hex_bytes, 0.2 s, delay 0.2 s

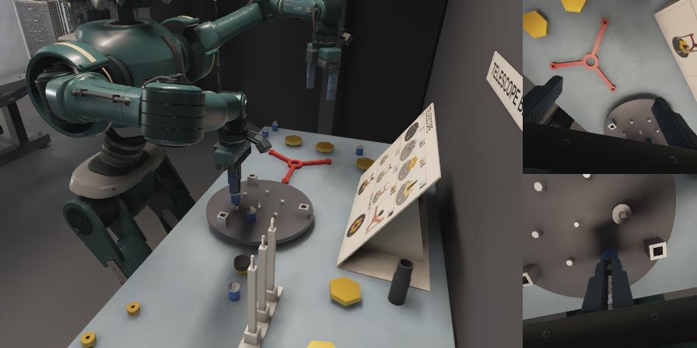R -60 481 771, 1 100 -2, -33 -2 -94, 7. L 172 314 1036, 0 100 0, 36 0 -93, 110. Base. Camera 1382, 1 50 87, 100 -1 0

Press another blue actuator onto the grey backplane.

800800800800800800FF1800800800800800800000800800800
